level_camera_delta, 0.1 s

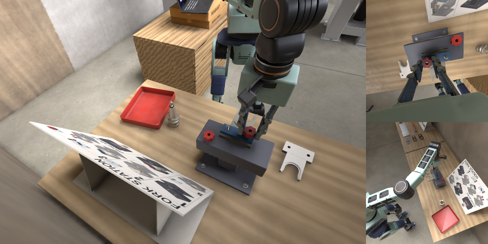R 148 395 302, 0 100 0, -89 0 45, 30. Camera 579, -5 76 65, 100 7 0

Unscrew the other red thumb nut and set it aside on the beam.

R500499499500451500492
